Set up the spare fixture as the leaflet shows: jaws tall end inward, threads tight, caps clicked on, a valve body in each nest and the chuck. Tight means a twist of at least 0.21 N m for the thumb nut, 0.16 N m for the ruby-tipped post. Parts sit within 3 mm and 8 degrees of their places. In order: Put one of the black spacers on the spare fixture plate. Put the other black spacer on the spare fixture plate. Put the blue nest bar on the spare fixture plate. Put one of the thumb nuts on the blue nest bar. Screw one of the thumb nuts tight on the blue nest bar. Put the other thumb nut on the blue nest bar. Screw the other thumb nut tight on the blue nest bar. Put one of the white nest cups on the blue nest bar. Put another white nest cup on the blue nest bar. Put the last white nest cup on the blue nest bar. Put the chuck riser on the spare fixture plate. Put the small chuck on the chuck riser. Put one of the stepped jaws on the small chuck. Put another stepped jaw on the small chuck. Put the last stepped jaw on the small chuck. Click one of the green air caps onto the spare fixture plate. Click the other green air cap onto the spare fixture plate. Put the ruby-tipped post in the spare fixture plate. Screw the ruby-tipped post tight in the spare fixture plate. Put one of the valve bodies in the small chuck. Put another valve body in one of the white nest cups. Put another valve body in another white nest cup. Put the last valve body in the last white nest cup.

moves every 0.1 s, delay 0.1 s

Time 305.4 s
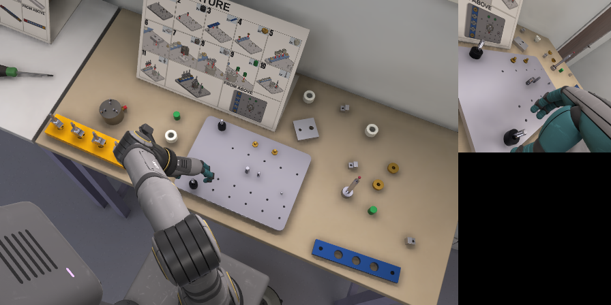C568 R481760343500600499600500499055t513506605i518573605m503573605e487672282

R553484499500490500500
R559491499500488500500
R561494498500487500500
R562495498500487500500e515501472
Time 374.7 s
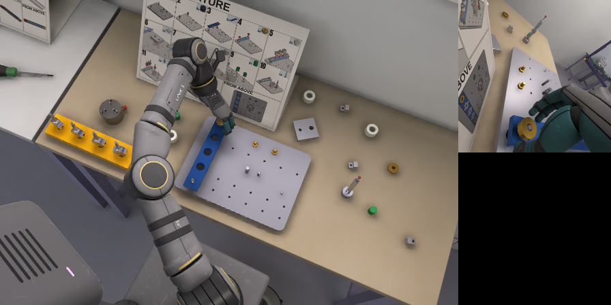C568 R498766382500600500558500418040t512513604i518566606m503566605e462718326

R501499499500454500500e464486468
R501499499500445500500
R501499499500441500500
R501499499500439500500
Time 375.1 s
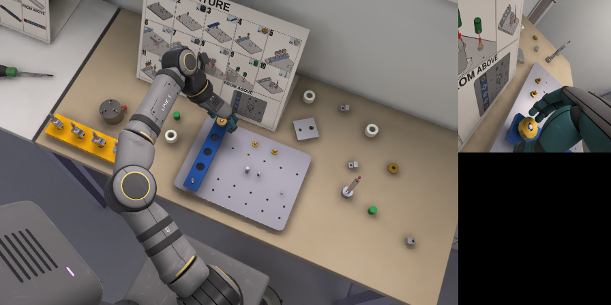C568 R498766382499600500590501457040t512513604i518566606m503566605e450712314

R501499499500439499500e483467455
R501499499500439499500
R501499499501439499500
R501499500501439500500
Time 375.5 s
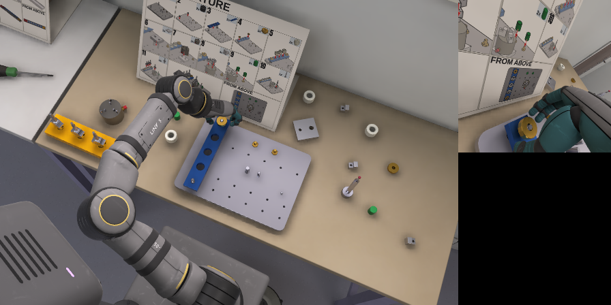C568 R498766382499600500599501515040t512513604i518566606m503566605e446704303

R501500500501440500500
R501501500500440500500
R501501499500441500500
R501500500500445500500
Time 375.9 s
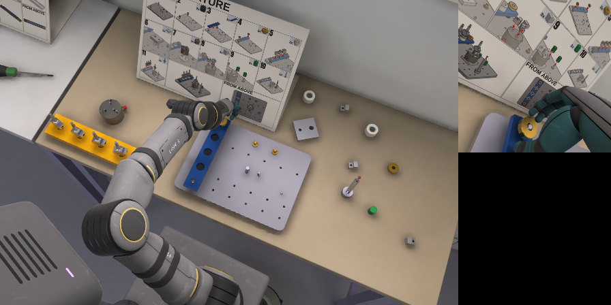C568 R498766382500600499561501579040t512513604i518566606m503566605e465682293

R501497500501450500500e576474494
R501495501502454500500
R501495501501455501500
R501496501501453501500
